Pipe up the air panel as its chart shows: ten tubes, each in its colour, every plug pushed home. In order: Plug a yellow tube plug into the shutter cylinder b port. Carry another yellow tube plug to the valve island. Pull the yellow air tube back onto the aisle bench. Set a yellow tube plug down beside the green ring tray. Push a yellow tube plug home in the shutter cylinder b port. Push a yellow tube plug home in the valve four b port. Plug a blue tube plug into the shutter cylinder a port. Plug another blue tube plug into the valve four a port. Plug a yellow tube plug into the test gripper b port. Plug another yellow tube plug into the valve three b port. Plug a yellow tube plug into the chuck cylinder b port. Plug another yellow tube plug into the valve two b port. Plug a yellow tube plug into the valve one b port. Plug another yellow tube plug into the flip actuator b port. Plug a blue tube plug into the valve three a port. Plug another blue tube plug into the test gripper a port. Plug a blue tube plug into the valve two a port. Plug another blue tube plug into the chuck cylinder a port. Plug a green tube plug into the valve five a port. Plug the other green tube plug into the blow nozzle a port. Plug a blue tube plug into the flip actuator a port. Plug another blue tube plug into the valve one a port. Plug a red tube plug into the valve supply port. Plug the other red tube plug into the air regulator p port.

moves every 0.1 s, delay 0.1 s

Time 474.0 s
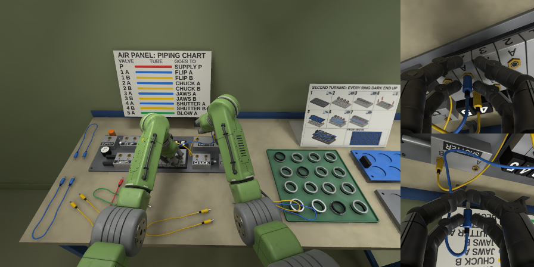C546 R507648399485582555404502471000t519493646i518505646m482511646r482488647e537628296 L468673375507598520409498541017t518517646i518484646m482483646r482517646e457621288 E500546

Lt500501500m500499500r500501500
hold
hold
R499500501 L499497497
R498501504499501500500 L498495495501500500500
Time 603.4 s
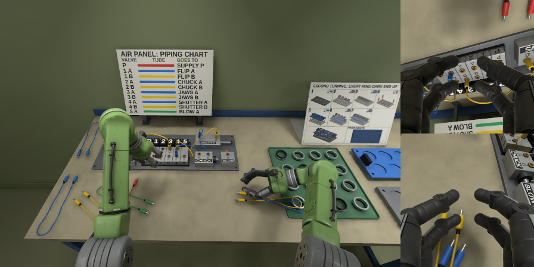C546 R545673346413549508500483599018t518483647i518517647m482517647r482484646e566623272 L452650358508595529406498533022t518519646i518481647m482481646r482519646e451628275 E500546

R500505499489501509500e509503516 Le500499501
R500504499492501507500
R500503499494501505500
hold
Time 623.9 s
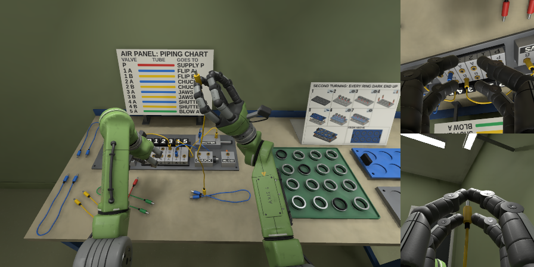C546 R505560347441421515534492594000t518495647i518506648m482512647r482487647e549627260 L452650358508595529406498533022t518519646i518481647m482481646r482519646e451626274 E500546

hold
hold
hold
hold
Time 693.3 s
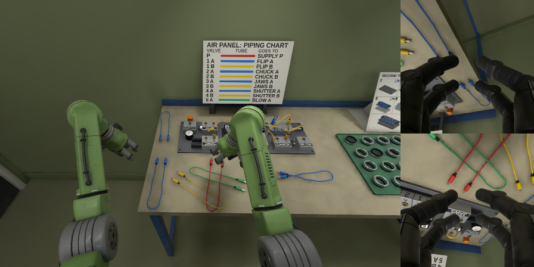C546 R524651363489595530409503459021t518481646i518518647m482519646r482481646e546618273 L429650367511596528409498541021t518519647i518482647m482481647r482518647e442622283 E500546

R497500499500506504500t500502499i500496499m500497499r500502499
R493501499500510506500t500507498i500489496m500490497r500510497
R490501499499513507500t500501500i500498500m500498500r500501500
R489502499499514508500t500505499i500493498m500493498r500507498
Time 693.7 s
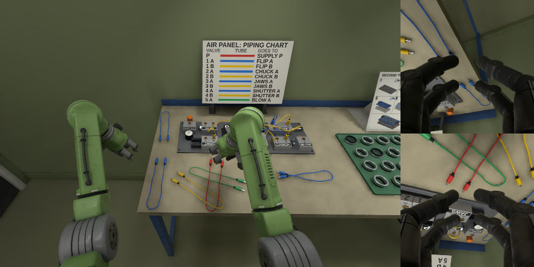C546 R522651363487594531406498466014t518484646i518514645m482515645r482484645e545619273 L429649367510596528409498541021t518519647i518482647m482481647r482518647e442622283 E500546

R489502499499514509500t500497501i500506502m500504502r500496502
R490503499499515509500
R491503499499515509500
R491503499499514510500
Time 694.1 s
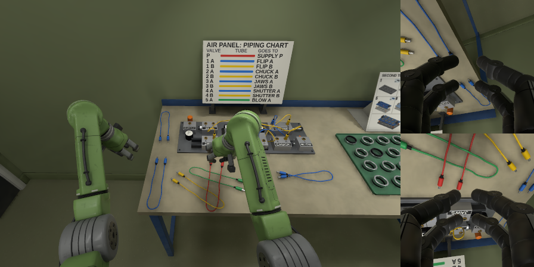C546 R517652364483593532402486487015t518484646i518515646m482515646r482485646e545619271 L429650367510596528409498541021t518519647i518482647m482481647r482518647e442622283 E500546

R490503499499514510500i500501500
R490504499498514510500
R490503499498513510500
R491503499498513511500
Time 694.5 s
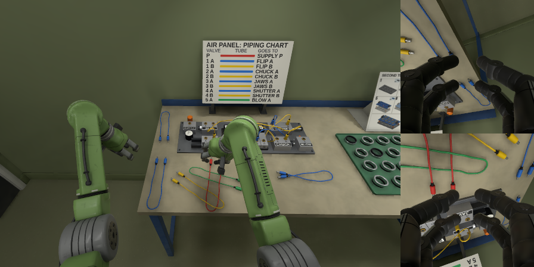C546 R511654364476591535405471510018t518483646i518517646m482516647r482483647e545620269 L429649367510596528409498541021t518519647i518482647m482481647r482518647e442622283 E500546

R491503499498513511500
R491504499497513511500
R491504500497513511500
R491505500497513511500
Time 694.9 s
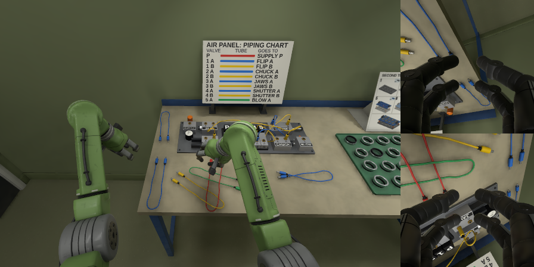C546 R507655364470588536413459527018t518483646i518517646m482516647r482483647e545621267 L429649367510596528409498541021t518519647i518482647m482481647r482518647e442622283 E500546

R491504499497513511500
R492504499496512512500
R492504499496512512500
R492504499496512512500
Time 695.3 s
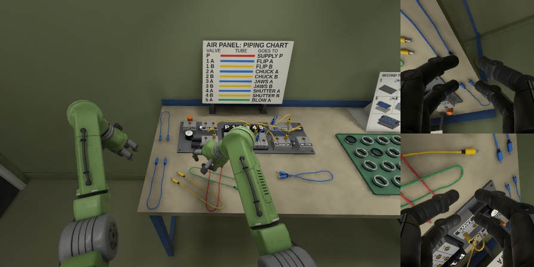C546 R503657365463585538427448545018t518483646i518517646m482516647r482483647e546622266 L429650367510596528409498541021t518519647i518482647m482481647r482518647e442622283 E500546

R492504499496512512500
R493505500496511512500
R493505500495511512500
R493505499495511512500
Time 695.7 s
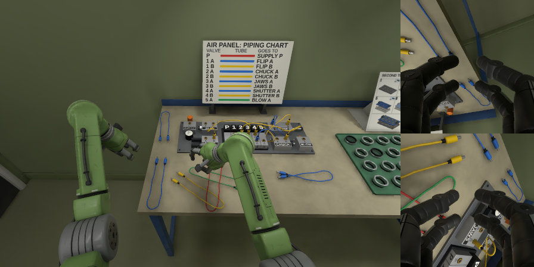C546 R499659365455580540446440559018t518483646i518517646m482516647r482483647e546624264 L429649367510596528409498541021t518519647i518482647m482481647r482518647e442622283 E500546

R493505499495511512500
R493506499495511513500
R493505500494510513500
R493505500494510513500
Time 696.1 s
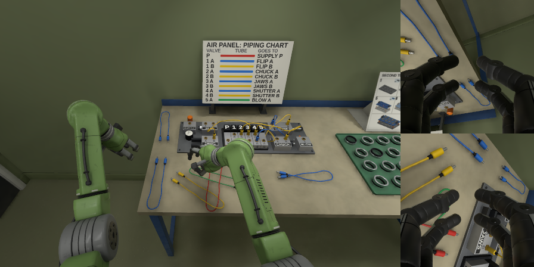C546 R496661366448575542467438571018t518483646i518517646m482516647r482483647e546625262 L429650367510596528409498541021t518519647i518482647m482481647r482518647e442622283 E500546

R493505500494510513500
R493506499494509513500
R494506499494509513500
R494506499493509513500
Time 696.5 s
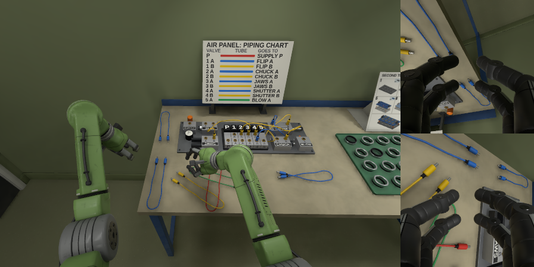C546 R492663366441568543489441580018t518483646i518517646m482516647r482483647e547626262 L429650367510596528409498541021t518519647i518482647m482481647r482518647e442622283 E500546

R493507499493508514500
R493507499493508514500
R494507499493508514500
R494507499493507514500
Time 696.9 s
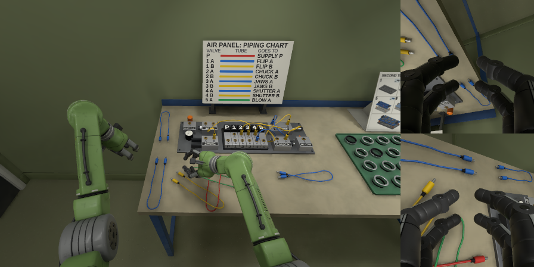C546 R489666367433560544511450586018t518483646i518517646m482516647r482483647e547628261 L429649367510596528409498541021t518519647i518482647m482481647r482518647e442622283 E500546

R494507499493507514500
R495507500493507513500
R495507500492506514500
R494508500492506514500
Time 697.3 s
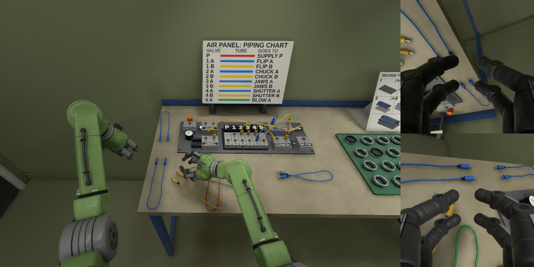C546 R486668367427552545529463588018t518483646i518517646m482516647r482483647e547630260 L429649367510596528409498541021t518519647i518482647m482481647r482518647e442622283 E500546

R494509500492506514500
R495508500492505514500
R495508500492505514500
R495507499493504514500
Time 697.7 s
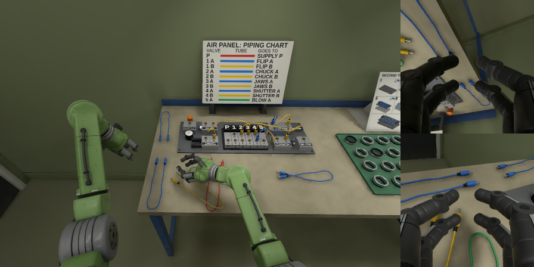C546 R484672367421542546542481589018t518483646i518517646m482516647r482483647e547632261 L429649367510596528409498541021t518519647i518482647m482481647r482518647e442622283 E500546

R496507499493503512500
R498505500494503510500
R498504500496502507500
hold
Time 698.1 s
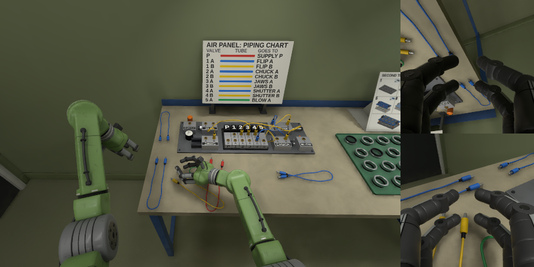C546 R482674368417532546548498588018t518483646i518517646m482516647r482483647e547634263 L429649367510596528409498541021t518519647i518482647m482481647r482518647e442622283 E500546

hold
hold
hold
R501503498500501500500
R501508497
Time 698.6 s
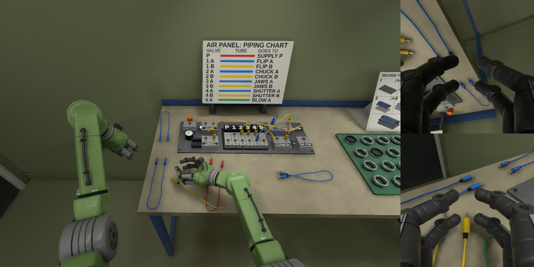C546 R481675368417531546549501587018t518483646i518517646m482516647r482483647e547635263 L429649367510596528409498541021t518519647i518482647m482481647r482518647e442622283 E500546

R500511496500501501500
R500510497500501500500
R501511498500501500500
R501509499
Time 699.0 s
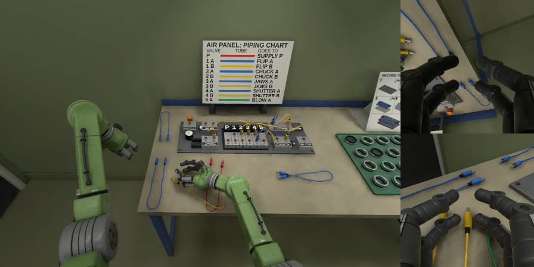C546 R481679367417530547550502587018t518483646i518517646m482516647r482483647e547636263 L429650367510596528409498541021t518519647i518482647m482481647r482518647e442622283 E500546

R501506499
hold
hold
hold
